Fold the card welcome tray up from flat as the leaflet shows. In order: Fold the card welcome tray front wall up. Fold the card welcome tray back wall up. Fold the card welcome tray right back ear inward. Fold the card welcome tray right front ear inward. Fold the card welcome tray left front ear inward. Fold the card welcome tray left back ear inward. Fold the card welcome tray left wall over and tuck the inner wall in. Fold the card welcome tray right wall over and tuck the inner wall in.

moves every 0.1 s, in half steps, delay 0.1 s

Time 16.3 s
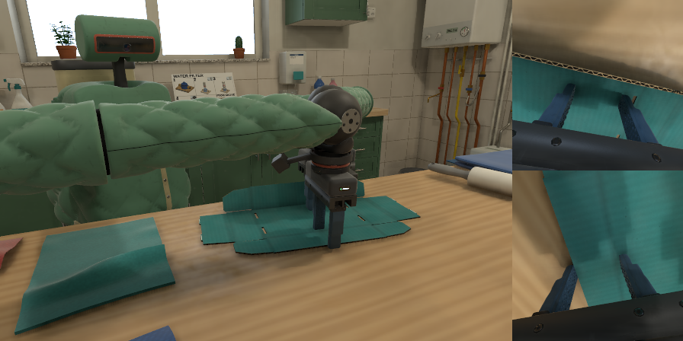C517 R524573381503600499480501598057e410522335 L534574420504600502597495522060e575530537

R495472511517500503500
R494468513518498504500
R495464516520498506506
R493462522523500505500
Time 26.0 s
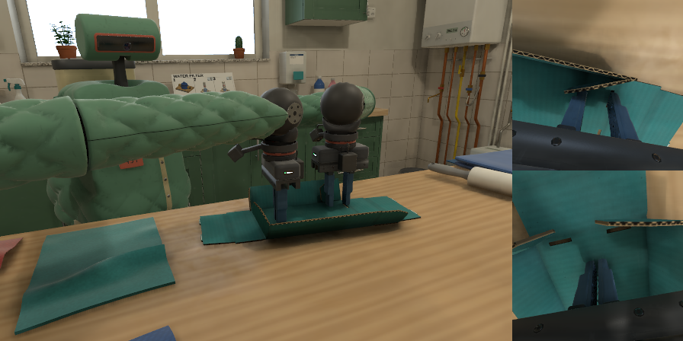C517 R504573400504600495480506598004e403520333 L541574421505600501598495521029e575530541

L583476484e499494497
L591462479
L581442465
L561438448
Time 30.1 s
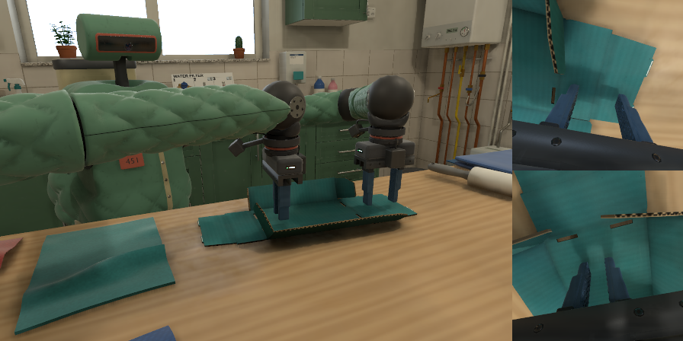C517 R505568398503600496478504597032e402519332 L561570415504600501597496525051e575530541

R511456429522498507522 L397506473e496500446
R520472418526500507500e487532490 L419510482500500500500
R523486422526500507500 L443512490
R517506442526500507500 L471518498
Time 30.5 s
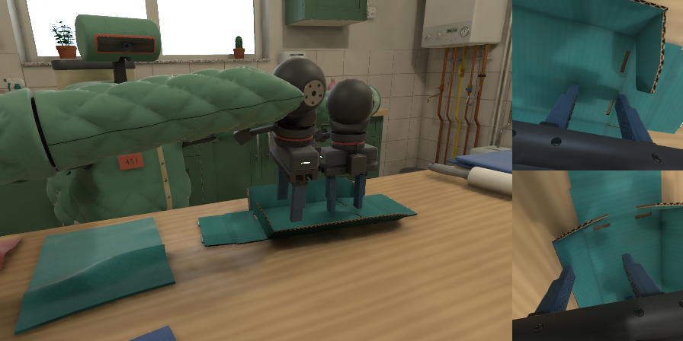C517 R508560383499599514477486596064e397521330 L541572410505600502597495525051e574528531

R507526469526500507500e507574493 L489524503
R499534497518500504500 L496522502
R492534516511500502500 L497524501
R492522524506500501500 L497526501
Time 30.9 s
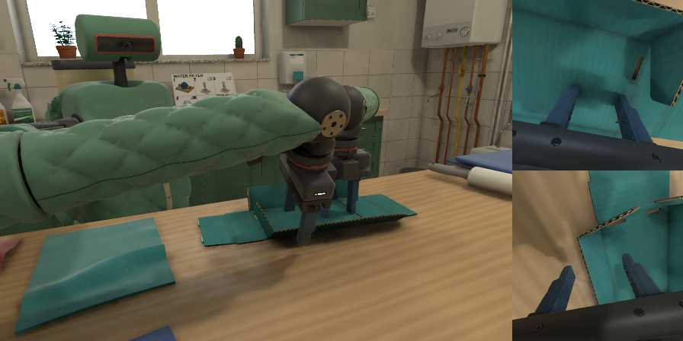C517 R510566378495595529477470593064e397532329 L539574410505600501597495525051e574529530

R494510520502500501500
R497498517498500499500
R496492518497500498500
R493490522492500497500
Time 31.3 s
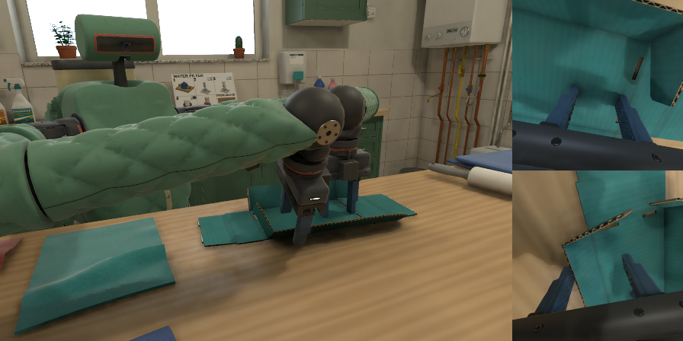C517 R509568382495595530477469592064e397534328 L539574410505600501597495525051e574530530

R493492522486500496500
R491504525480500494500
R491514525474500493500
R492516521470500491500
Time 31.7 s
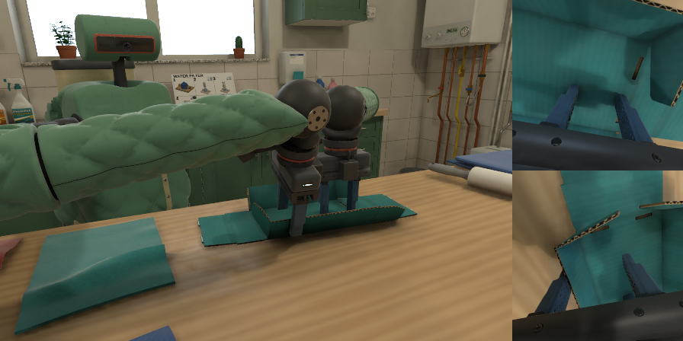C517 R507568387498598518477481595065e398530329 L539574410505600501597495525051e574530530

R494514517468500492500
R494512513466500490500
R496510510470500491500
R497514505480500494500
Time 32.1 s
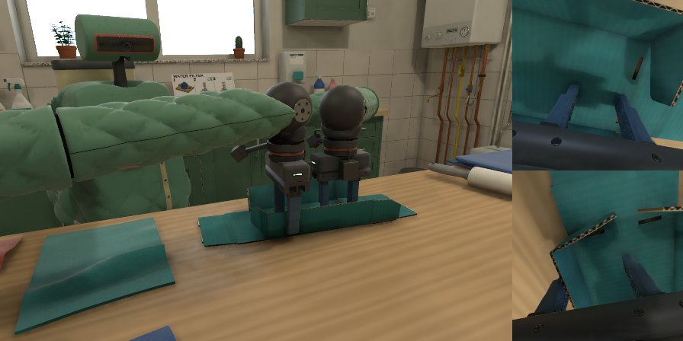C517 R506570391504600494476506597065e400524331 L539574410505600501597495525051e574530530

R496518502
R497522501e503510499
R496524500
R496524500
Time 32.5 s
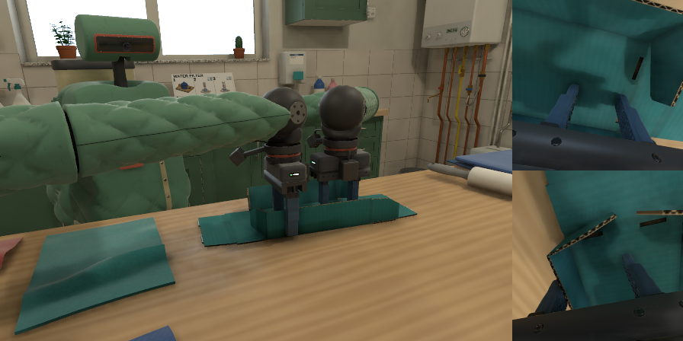C517 R506572391506599489476512596064e401522331 L539574410505600501597495525051e574530530

hold
hold
L497508501
L502488501500500500478
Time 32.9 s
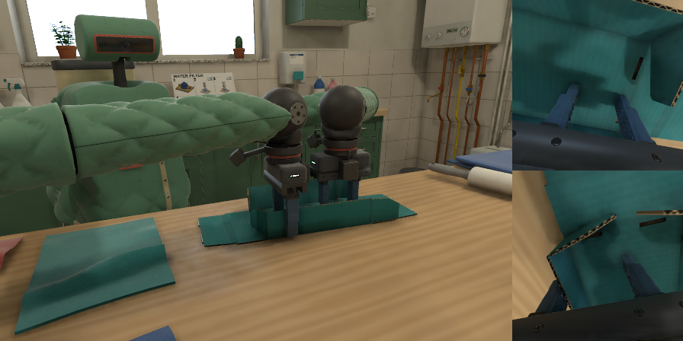C517 R506572391506599491476510597064e401523331 L539574410505600501597495525051e574530529

L524462499
L553434495
L571426488e497472493
L578434478
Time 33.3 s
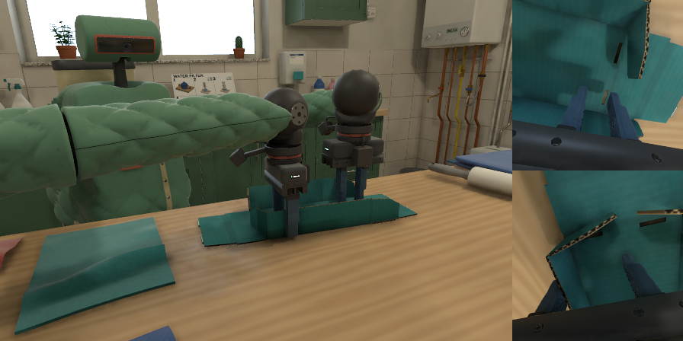C517 R506572391505599491476510597064e401523331 L547566409505600501597495525029e574528530

L583452465
L581476457
L565500453
L547520454e495510452
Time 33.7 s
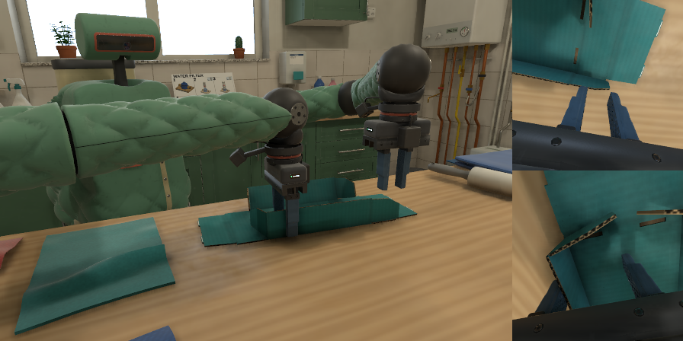C517 R506572391505599491476510597064e401522331 L563558402504600501597496525029e573524526

L525540468
L507550485
L496556502
L492552516500500500500
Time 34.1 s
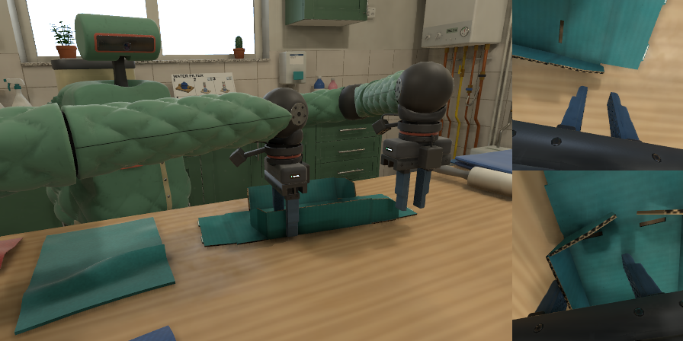C517 R506572391505599491476510597064e401522331 L570567395504600501597495525029e573527521

L487534532
L480516547
L465502552
L451498545e503502530
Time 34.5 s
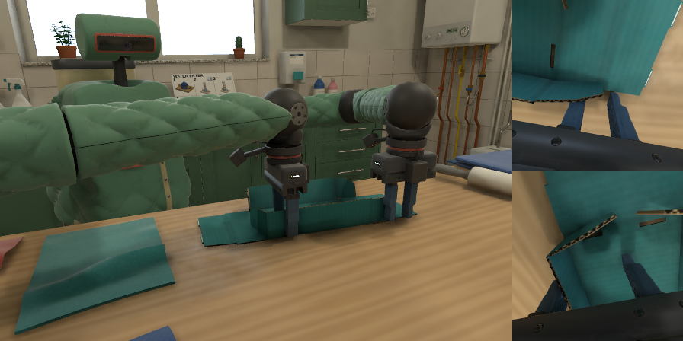C517 R506572391505599491476510597064e401522331 L567573403504600501597495525029e574531527

R497524498 L438498527
L432498507
L434498489
L436498481
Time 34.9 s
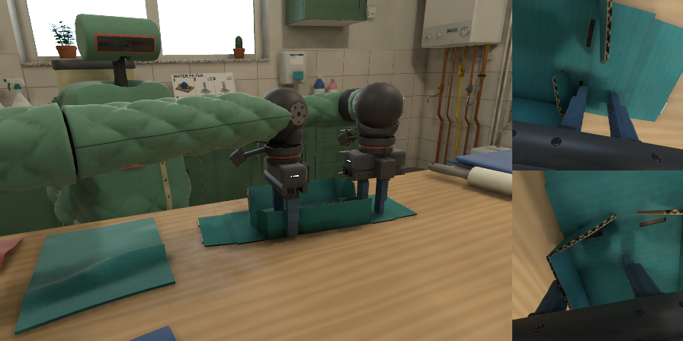C517 R506572391505599491476510597064e401522331 L554574408505600501597495525028e575530532

L447496479
L461496483
L503494511e500496504
L543490541
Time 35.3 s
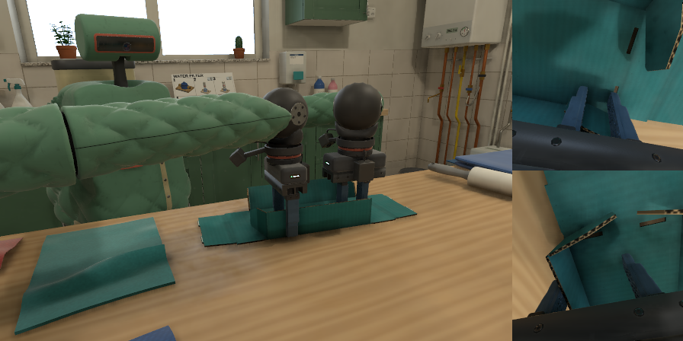C517 R506572391505599491476510597064e401522331 L545573404504600501597495525029e574530526

L572484559
L583482559499500502526
L588488552499500506500
L581492544499500509500
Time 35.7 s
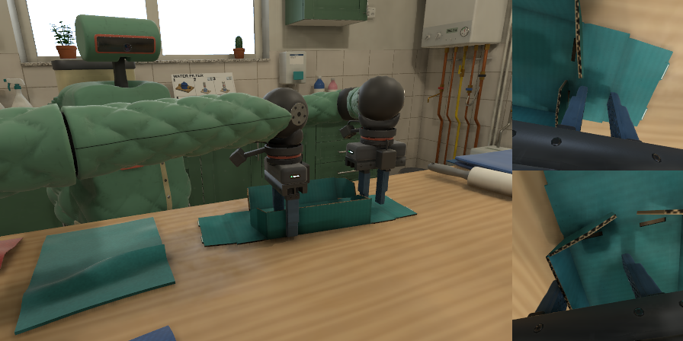C517 R506572391505599491476510597064e401523331 L560571416503600501597497525029e575530539

L559498530499500506500e501508529
L527502514
L507508504500500500500
L499516502
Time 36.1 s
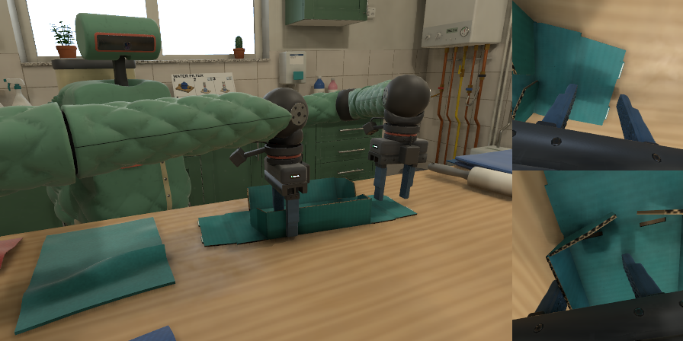C517 R506572391505599491476510597064e401522331 L571571421499600500597501525055e575531547

L497510501
hold
hold
R498524499 L492504497
R500524500 L488508497
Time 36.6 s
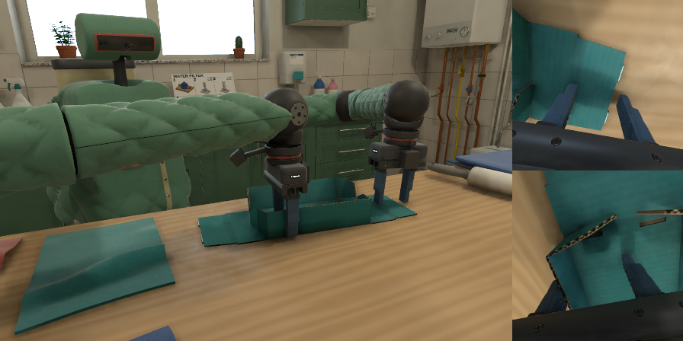C517 R506572391505599491476510597064e401522331 L571573421499600500597501525055e575533548

L483506494
L480498494
L486488496
L490484496
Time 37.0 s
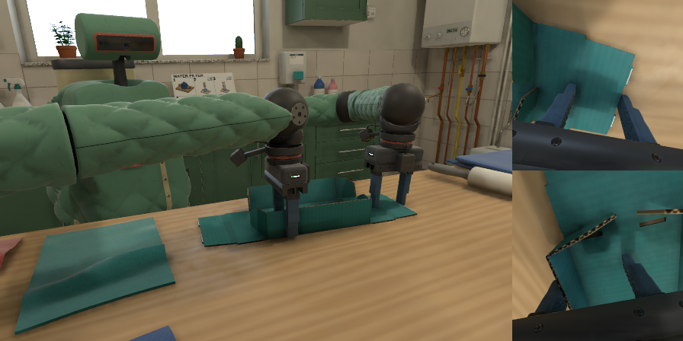C517 R506572391505600491476509597064e401522331 L569575421499600500597501525057e575533547

L497490498
L504502500
L506508501
L502506501
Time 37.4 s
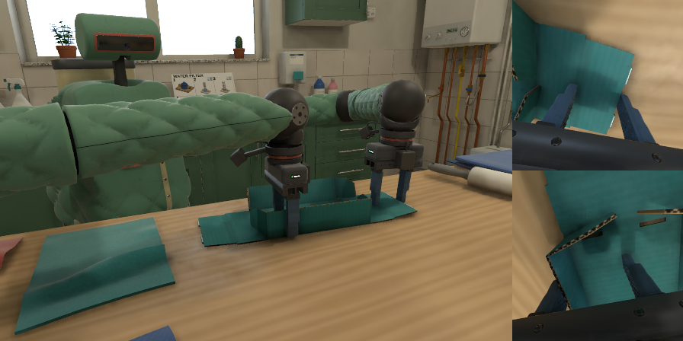C517 R506572391505600491476509597064e401522331 L569573421499600500597500525055e575533547

L491500499
L483496497
L486490496499500502500
L488484497499500506500
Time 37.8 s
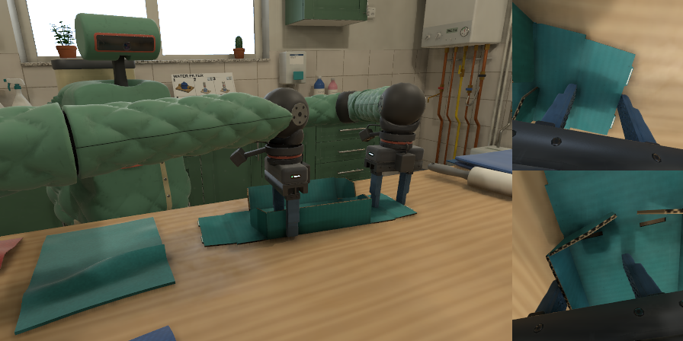C517 R506572391505600491476509597064e401522331 L569575421499600500597501525057e575533547

L488478497498500511500
L488474497495500516500
L484468495492500524500
L480462494491500530500
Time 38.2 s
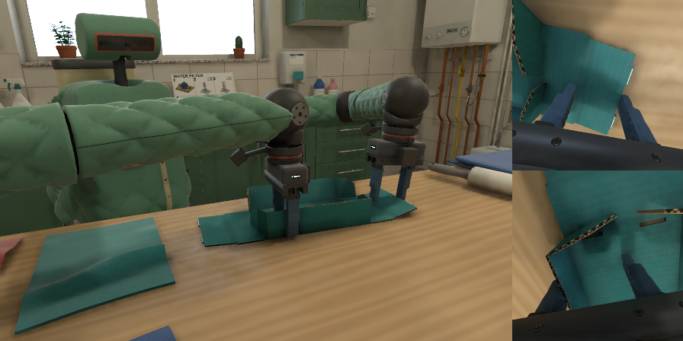C517 R506572391505600491476509597064e401522331 L569571421493600498596507525057e575533547

L470458491490500534500e500510496
L466462490491500537500
L472480492489502536500
L483504497489500536500
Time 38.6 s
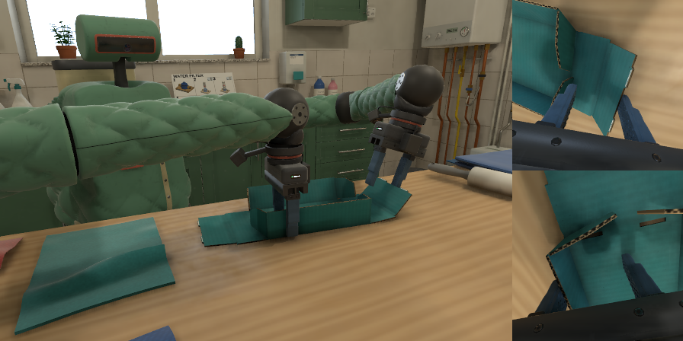C517 R506572391505600492476509597064e401523331 L564563419471595492592530524055e575535548

L485522498492500532500
L482524496493500526500
L482506496495500516500
L480486494
